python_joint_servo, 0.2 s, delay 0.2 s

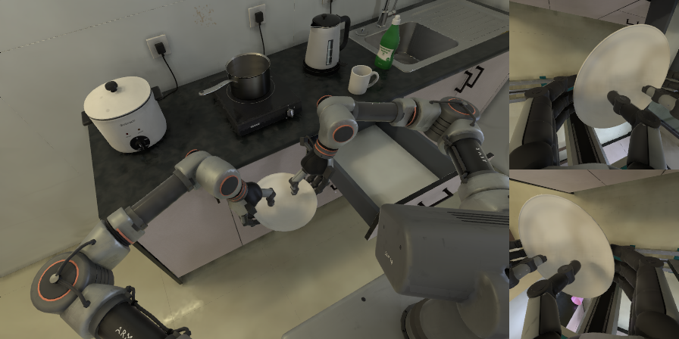R joints 83 41 -75 111 -83 81 -20, 455 -80 923, 0 37 -93, 0 -93 -37, 41, tips 0 -30 145, 23 29 147, 0 29 146, -23 28 147. L joints 94 39 -89 110 -78 71 -20, 455 60 922, 0 -38 -93, 0 -93 38, 40, tips 0 30 145, 23 -28 146, 0 -28 147, -23 -28 147. Torso joints 575. Base. Camera 95 189 1605, 58 -20 -79, -44 -89 -9
right.servo_j([1.457, 0.708, -1.317, 1.931, -1.455, 1.409, -0.357])
right.gripper.move(0.041)
right.move_thumb(0.000, -0.030, 0.145)
right.move_index(0.023, 0.029, 0.147)
right.move_middle(0.000, 0.029, 0.146)
right.move_ring(-0.023, 0.028, 0.147)
left.servo_j([1.645, 0.679, -1.560, 1.917, -1.366, 1.240, -0.349])
left.gripper.move(0.040)
left.move_thumb(0.000, 0.030, 0.145)
left.move_index(0.023, -0.028, 0.146)
left.move_middle(0.000, -0.028, 0.147)
left.move_ring(-0.023, -0.028, 0.147)
torso.move(0.575)
base.move(0.000, 0.000, 0.000)

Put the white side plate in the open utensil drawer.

right.servo_j([1.459, 0.706, -1.318, 1.931, -1.455, 1.411, -0.355])
right.gripper.move(0.037)
right.move_index(0.023, 0.028, 0.147)
right.move_middle(0.000, 0.025, 0.146)
left.servo_j([1.646, 0.681, -1.559, 1.918, -1.366, 1.241, -0.349])
left.gripper.move(0.037)
left.move_middle(0.000, -0.025, 0.146)
left.move_ring(-0.023, -0.028, 0.146)
base.move(0.000, -0.017, 0.001)
